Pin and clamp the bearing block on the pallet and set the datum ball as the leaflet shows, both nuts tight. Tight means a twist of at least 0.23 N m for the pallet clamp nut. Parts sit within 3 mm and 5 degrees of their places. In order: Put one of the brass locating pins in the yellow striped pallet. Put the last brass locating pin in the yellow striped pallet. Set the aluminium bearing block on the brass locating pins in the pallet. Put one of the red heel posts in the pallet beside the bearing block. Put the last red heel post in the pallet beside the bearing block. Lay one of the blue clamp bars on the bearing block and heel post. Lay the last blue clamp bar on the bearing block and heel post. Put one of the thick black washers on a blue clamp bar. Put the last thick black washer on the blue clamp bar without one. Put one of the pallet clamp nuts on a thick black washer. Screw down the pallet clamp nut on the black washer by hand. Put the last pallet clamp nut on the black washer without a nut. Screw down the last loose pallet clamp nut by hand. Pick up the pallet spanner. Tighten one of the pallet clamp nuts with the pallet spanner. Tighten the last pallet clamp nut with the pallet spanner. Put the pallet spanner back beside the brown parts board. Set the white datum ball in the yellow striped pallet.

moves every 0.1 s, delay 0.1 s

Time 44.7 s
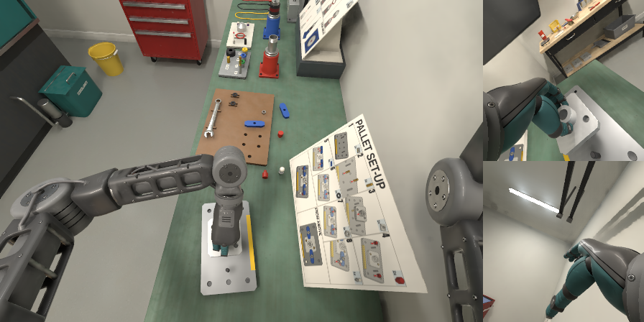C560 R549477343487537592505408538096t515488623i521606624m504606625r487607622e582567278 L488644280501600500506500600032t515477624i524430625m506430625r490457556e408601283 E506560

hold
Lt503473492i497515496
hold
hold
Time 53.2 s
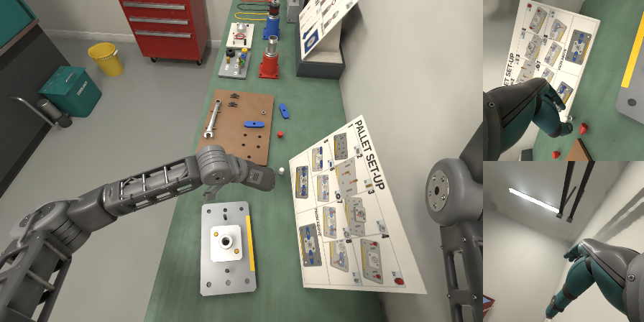C560 R549477343487538592505408538096t515488623i521606624m504606625r487607622e582567278 L516647324515584552404499529018t515476624i515430626m506457574r490460566e404612275 E506560

L513504516507483498500
L512503515507484498500
L507502509505490498500
hold
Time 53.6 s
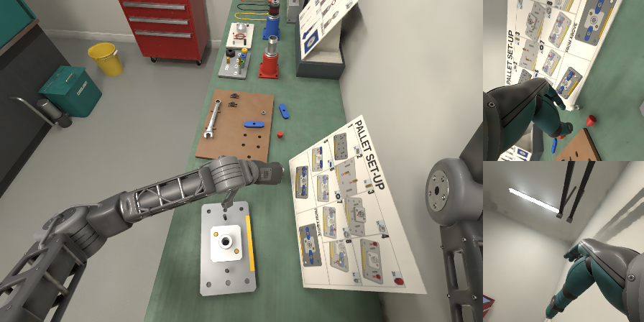C560 R549477343487538592505408538096t515488623i521606624m504606625r487607622e582567278 L520648330506579561400501509018t515476624i515430626m506457574r490460566e410617274 E506560

L499500501
hold
L501502500t500502500i500498500
L500513500
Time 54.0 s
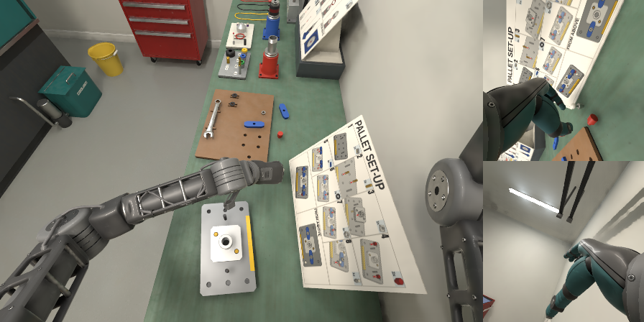C560 R549477343487538592505408538096t515488623i521606624m504606625r487607622e582567278 L520648330506579562400501508018t515477624i515429626m506457574r490460566e410618274 E506560

L499526500t500502500
L499535501500501501500
L499538503
L500533508
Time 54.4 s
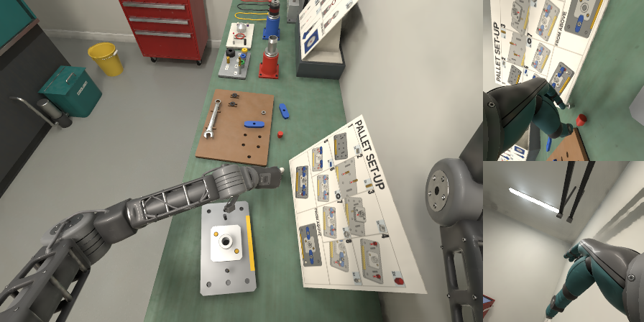C560 R549477343487538592505408538096t515488623i521606624m504606625r487607622e582567278 L520661331506579561400500509021t515478624i515428626m506457574r490460566e411621271 E506560

L500526512
L501517512
L501512509
hold
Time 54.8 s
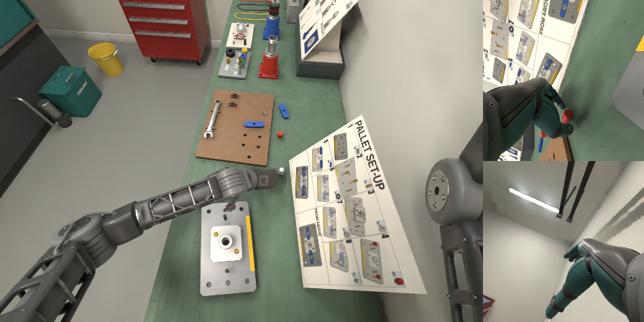C560 R549477343487538592505408538096t515488623i521606624m504606625r487607622e582567278 L520670335506579562400500509021t515478624i515428626m506457574r490460566e413622271 E506560

L500502501
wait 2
Lt500495500i499506500
hold
Lt500495500i500507499
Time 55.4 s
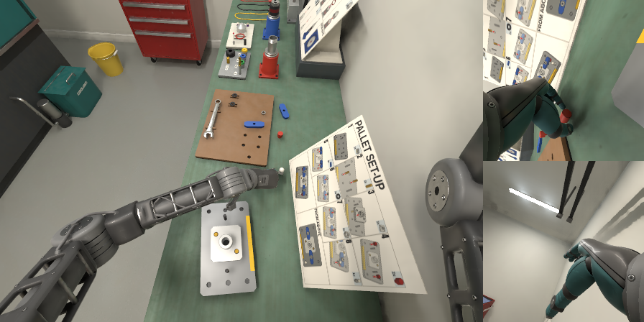C560 R549477343487538592505408538096t515488623i521606624m504606625r487607622e582567278 L520670335506579562400500509017t515476624i515431626m506457574r490460566e414622271 E506560

Lt500496500i501507499
Lt500496500i501506500
Lt500496500
Lt500499500i500501500
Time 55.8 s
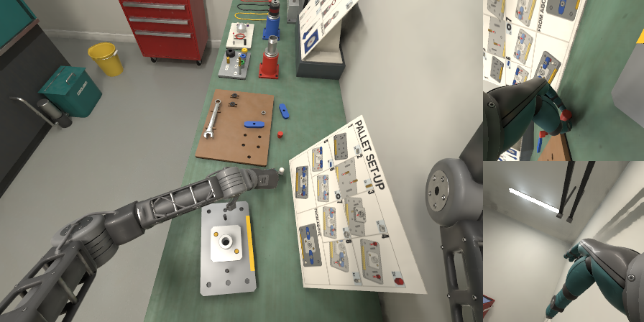C560 R549477343487538592505408538096t515488623i521606624m504606625r487607622e582567278 L520670335506579562400500509009t515472624i516437626m506457574r490460566e413622271 E506560

Lt501495499i501505498m500500498r500500499
Li501506497m500500497r500500497
Lt501492498i501508498m500500497
Lm500500497r500500497
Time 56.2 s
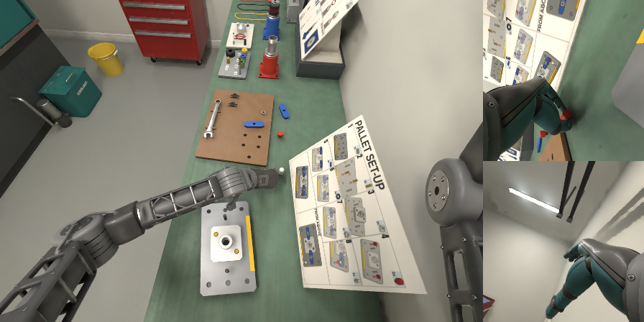C560 R549477343487538592505408538096t515488623i521606624m504606625r487607622e582567278 L520670335506579562400500509009t515471624i516438625m507457572r490460564e413622271 E506560

Lm500500497r500500497
Lm500500497
L500499500m500500497r500499497
L500496500
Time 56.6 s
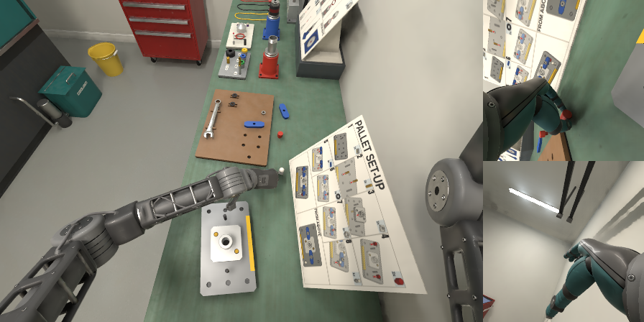C560 R549477343487538592505408538096t515488623i521606624m504606625r487607622e582567278 L520670335506579562400500509008t515471624i516438626m507456568r490459560e413622271 E506560

L500492500m500499498
L500489501
L499485500498500500500
L497479498495500500500
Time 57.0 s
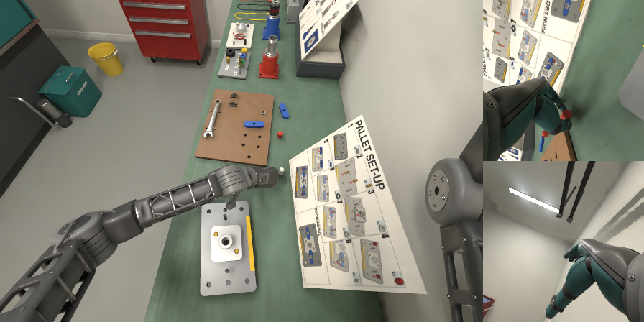C560 R549477343487538592505408538096t515488623i521606624m504606625r487607622e582567278 L520666335506579561400500509009t515471624i516438626m507455566r490459559e413621272 E506560

L493476496491499501500
L489479493486498501500
L487483491483498501500
L486487490482498501500e493486508
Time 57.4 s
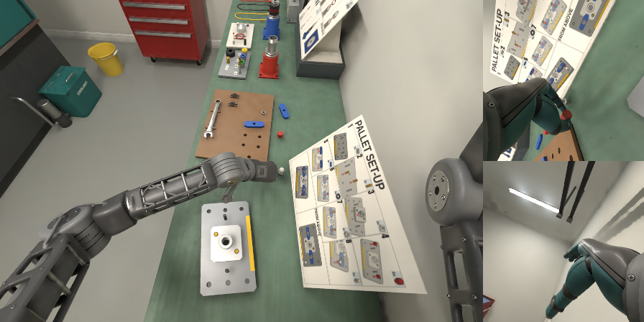C560 R549477343487538592505408538096t515488623i521606624m504606625r487607622e582567278 L516658332504589546400501507009t515470624i516438626m507455566r490459559e410616275 E506560

L486489490481498502500
L486492491481498502500
L486494491482498501500
L486496490482498501500
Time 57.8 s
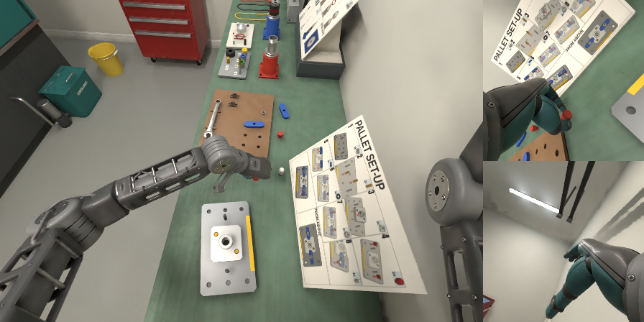C560 R549477343487538592505408538096t515488623i521606624m504606625r487607622e582567278 L510654327501598521400500504009t515470624i516438626m507455566r490459559e408612277 E506560

L486497490481498501500
L486499491481498501500
L486500491482498500500
L486500490482498500500
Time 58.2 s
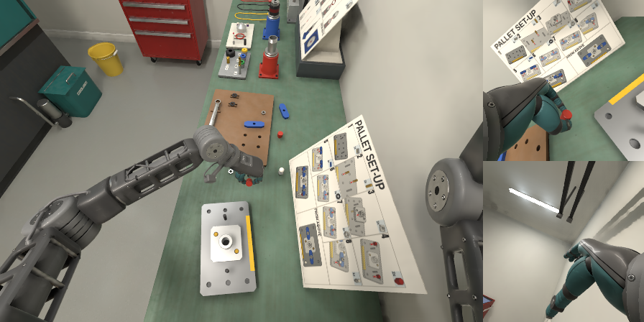C560 R549477343487538592505408538096t515488623i521606624m504606625r487607622e582567278 L504653322501600495400501501009t515470624i516438626m507455566r490459559e407611277 E506560

L486501490481498500500
L486500491481498500500
L486501491482498500500
L486501490482498500500
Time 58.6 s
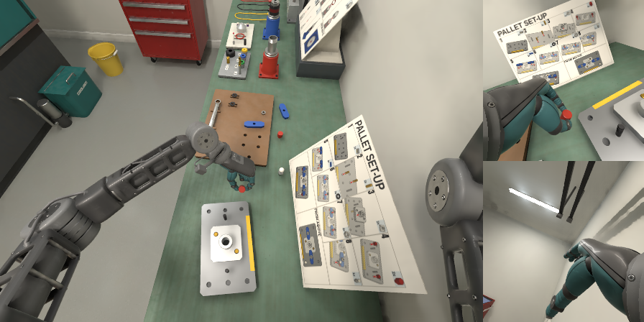C560 R549477343487538592505408538096t515488623i521606624m504606625r487607622e582567278 L498653316501595469400501498009t515470624i516438626m507455566r490459559e406612276 E506560

L486503490482498500500
L486503490482499500500
L486503490482499500500
L486504490481498499500
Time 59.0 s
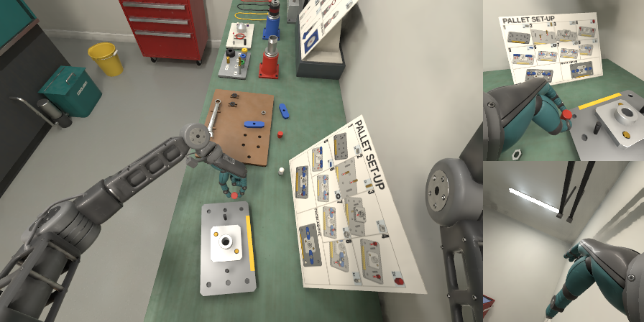C560 R549477343487538592505408538096t515488623i521606624m504606625r487607622e582567278 L492654311503584445400501496009t515470624i516438626m507455566r490459559e406614275 E506560

L486506490481498499500e499504497
L485507490482498499500
L487510491484498500500
L490515492487499500500
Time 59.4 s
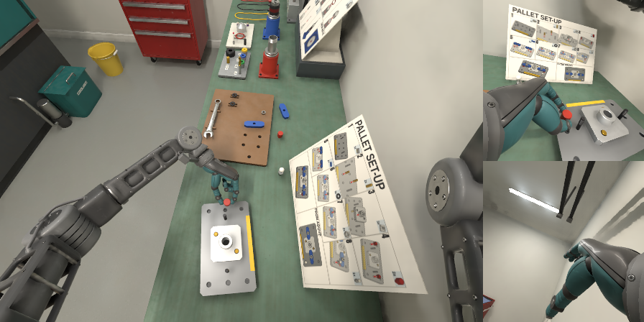C560 R549477343487538592505408538096t515488623i521606624m504606625r487607622e582567278 L486656306506567426400501492009t515470624i516438626m507455566r490459559e405616273 E506560

L495514495492500500500
L498508498
L499502500
hold
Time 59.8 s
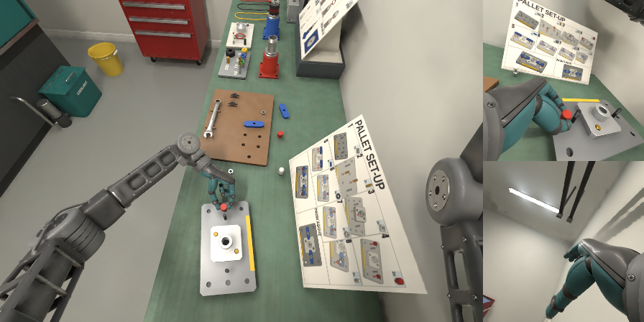C560 R549477343487538592505408538096t515488623i521606624m504606625r487607622e582567278 L485660305506561421400500492009t515470624i516438626m507455566r490459559e407618272 E506560

hold
L501500500
L502502500500500499500
L502504500
L502505500
L501505500501500500500
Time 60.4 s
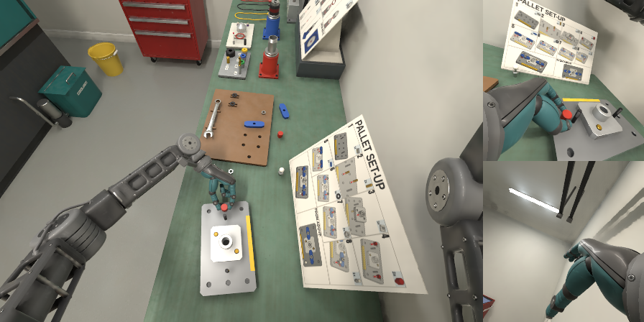C560 R549477343487538592505408538096t515488623i521606624m504606625r487607622e582567278 L486661305507561421400501492009t515470624i516438626m507455566r490459559e408618272 E506560

L500505500
L499505500
L500505500
L501504500
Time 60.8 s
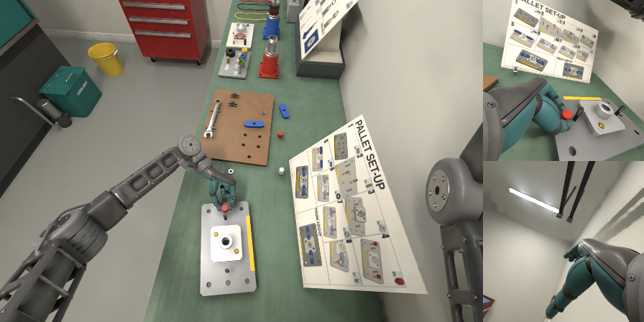C560 R549477343487538592505408538096t515488623i521606624m504606625r487607622e582567278 L486663305507562422400501492009t515471624i516438626m507455566r490459559e408619272 E506560

L500504500
L500504500
hold
hold
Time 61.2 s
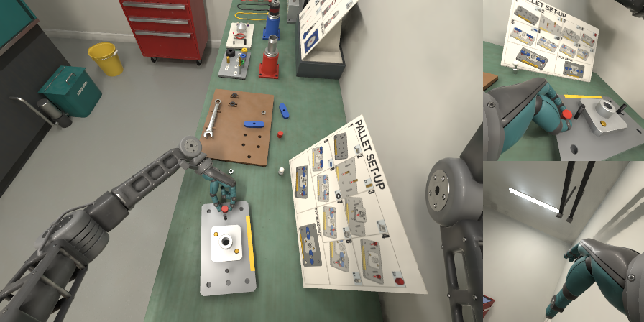C560 R549477343487538592505408538096t515488623i521606624m504606625r487607622e582567278 L486665305507562422400501492009t516471624i516438626m507455566r490459559e409619272 E506560

hold
Lt500497499i500504499
Lt500501500i500501500
Lt500502500i500498500
Lt500504500i500495500
Lt500506500i500491500m500500502r500500502
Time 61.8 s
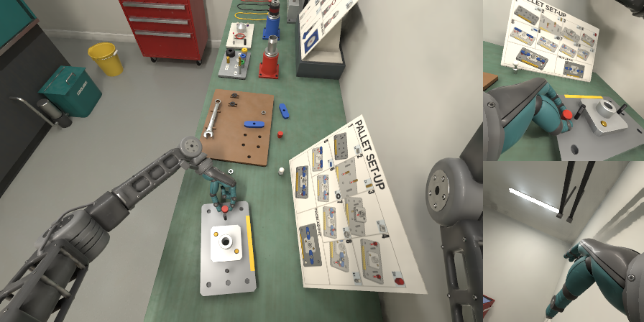C560 R549477343487538592505408538096t515488623i521606624m504606625r487607622e582567278 L486665305507562422400501492011t516473624i516437626m507455566r490459559e409619272 E506560

Lt498506500i499491500m500502504r500501504
Lt498505500i499493500m500501504r500501505
Lt498504500m500500505r500501505
L500499500t498503500m500500504
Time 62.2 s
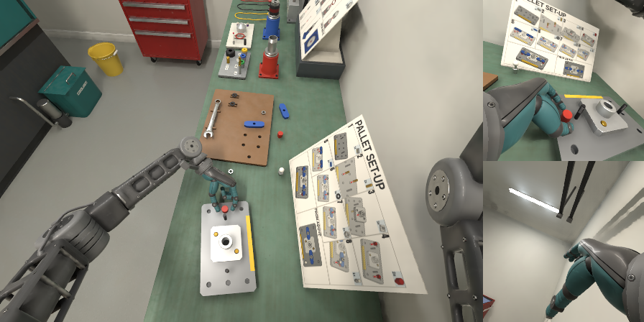C560 R549477343487538592505408538096t515488623i521606624m504606625r487607622e582567278 L486665305507562422400501492020t516478624i515429625m507457570r490460563e409619272 E506560

L500495500t499497500i500502500m499500504
L500489500t500491499i501507499m500500499r500499499
L500485500i501508499m500500497r500500497
L501482502t500494499r500500497
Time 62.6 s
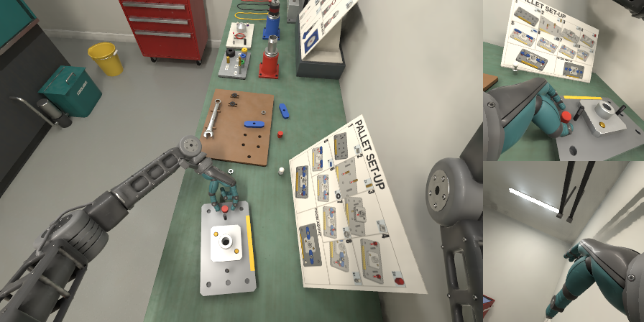C560 R549477343487538592505408538096t515488623i521606624m504606625r487607622e582567278 L486662305507562422400501492014t516474624i516432625m506457572r490460565e407619272 E506560

L504478506t499504501i499497501m500500502r500500502
L508475511m500500502
L511474517m500500502
L510479515m500500502
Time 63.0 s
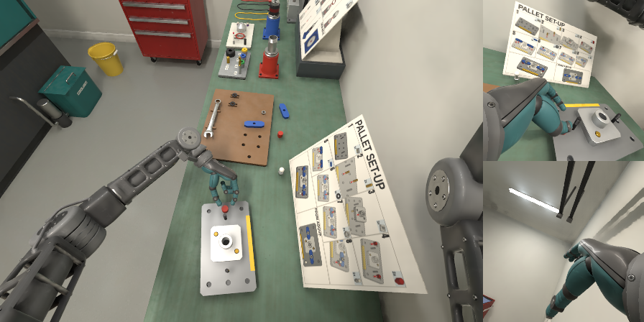C560 R549477343487538592505408538096t515488623i521606624m504606625r487607622e582567278 L488653308507562422400501492016t515475624i515431626m507457572r490460566e410615275 E506560

L505489508
hold
hold
hold
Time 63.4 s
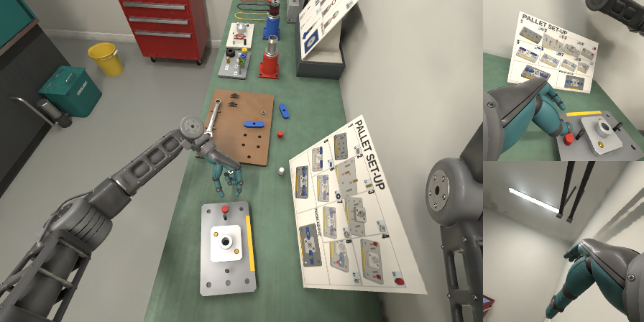C560 R549477343487538592505408538096t515488623i521606624m504606625r487607622e582567278 L490648311507562422400501492017t515476625i515430626m507457574r490460566e411614277 E506560

Lt500501500i500498500
Lt500509502i500490502m499501509
Lt500519502i502482502m498489532
Lt500529499i506473499m498461547
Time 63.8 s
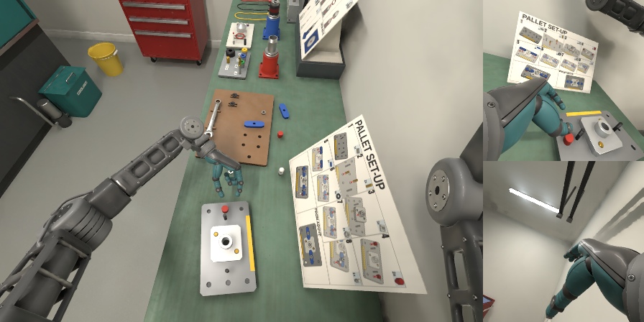C560 R549477343487538592505408538096t515488623i521606624m504606625r487607622e582567278 L490648311507562422400501492026t515482626i515423627m506458581r490459566e411614277 E506560

Lt501523498i505482499m499440538
Lt501515498i506487498m502450517
Lt500509498i504492498
Li503494498m501491499
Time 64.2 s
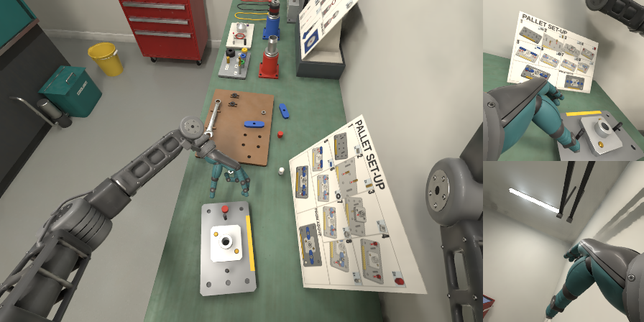C560 R549477343487538592505408538096t515488623i521606624m504606625r487607622e582567278 L490648311507562422400501492095t515509624i522399626m506399626r490459566e411614277 E506560

hold
L502500502501499500500t500487501i500511500m500511499
L506499505503499500500m500511500e501495504
L510497508506500501500t500486501i500510500m500512500
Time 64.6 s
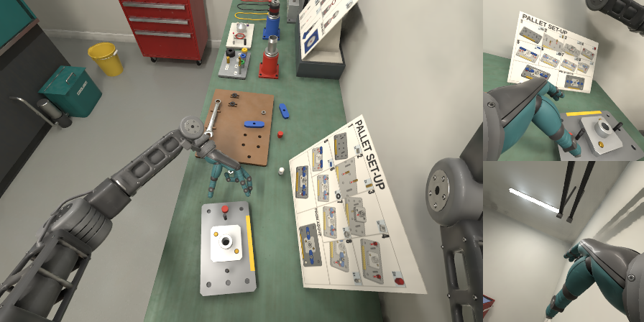C560 R549477343487538592505408538096t515488623i521606624m504606625r487607622e582567278 L490649312508562422400501491087t515505624i524404626m506401625r490460566e411614277 E506560

L512495511508500501500t500488500i500510500m500512500
L517495515511499501500t500488500i500511500m500512500
L522494519514498501500t500487500i500510500m500512500
L526494523517498502500t500489500i500511500m500512500
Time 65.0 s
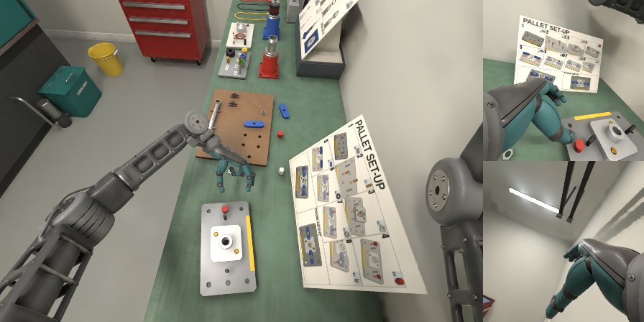C560 R549477343487538592505408538096t515488623i521606624m504606625r487607622e582567278 L496647317507572431400501491057t515489625i524417626m506416625r490460566e415610281 E506560

L527495525518499502500t500491500i500511500m500512500
L528496525518499502500t500500499i500502500m500502500
L528498524518498502500t500495499i500503499m500503499r500500498
L528498524519498502500t500501500m500501500r500501500
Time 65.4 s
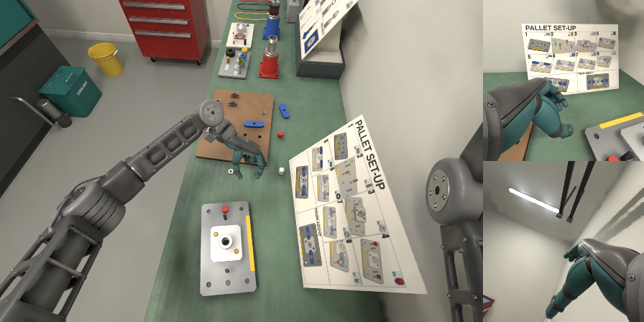C560 R549477343487538592505408538096t515488623i521606624m504606625r487607622e582567278 L508646328506587451401500489039t515481624i524426626m506426625r490459566e423606285 E506560

L528499524519498502500t500496499i500505499m500504499r500500499
L528499524519498502500t500496500i500504500m500503500r500500497
L528500524518499502500t500499500i500499500m500501500r500500501
L528501524518499502500t500496500i500501500m500502500r499500500
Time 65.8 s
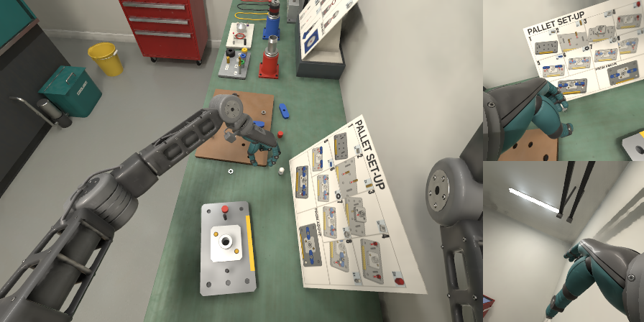C560 R549477343487538592505408538096t515488623i521606624m504606625r487607622e582567278 L519646339504597476401500486031t515476624i524431625m506430625r490460563e432602288 E506560

L529503524519498502500t500500501i500500501m500501500r500500502e521489505
L528504524519498503500t500496500i500503500m500502500r500500499
L527505524518498503500t500502500i500499500m500499500r500500501
L522504518514499502500t500502500r500500501
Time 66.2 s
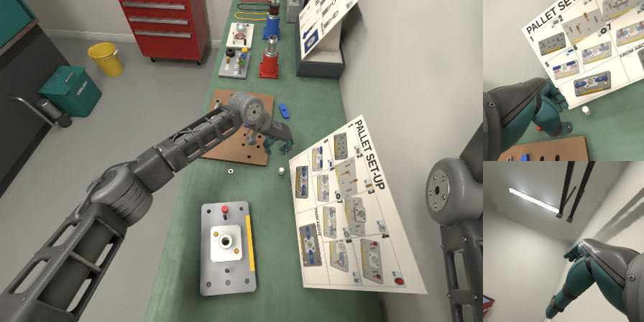C560 R549477343487538592505408538096t515488623i521606624m504606625r487607622e582567278 L531647351499600502401500484027t515474624i524432625m506432625r490460565e442598289 E506560

L511503508
L502501502503500500500
hold
hold
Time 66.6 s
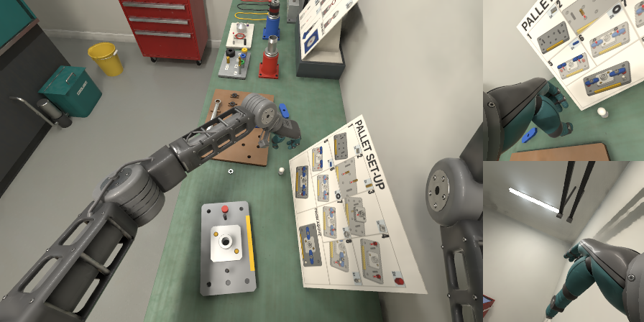C560 R549477343487538592505408538096t515488623i521606624m504606625r487607622e582567278 L535648355498599512401500484031t515476624i524430625m506430625r490460566e445597289 E506560

B504500500
B516500500
B533500500
B546500500
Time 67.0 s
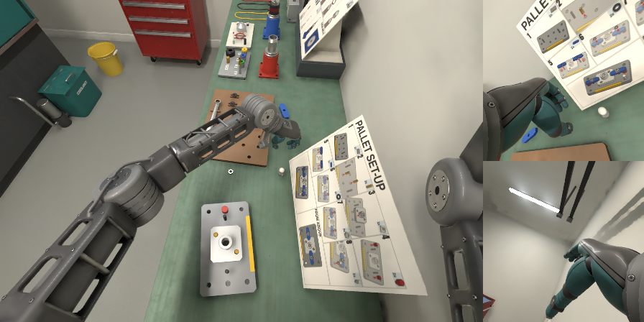C560 R549477343487538592505408539096t515488623i521606624m504606625r487607622e582567280 L535648354498599512401500484031t515477624i524430625m506430625r490460566e445597292 E506560

B553500500
B550500500
B541500500
B525500500
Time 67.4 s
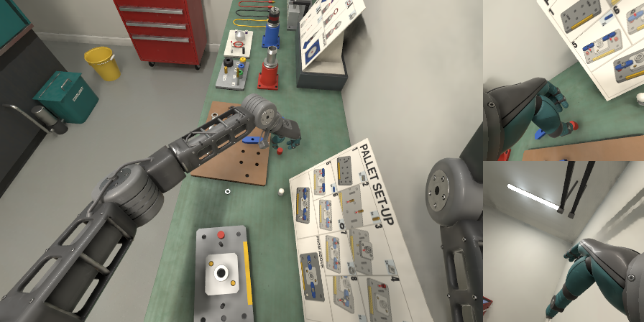C560 R549477343487537592505408538096t515488623i521606624m504606625r487607622e582567279 L535648355498599512401500484032t515477624i524430625m506430625r490460566e445598291 E506560

hold
hold
hold
hold
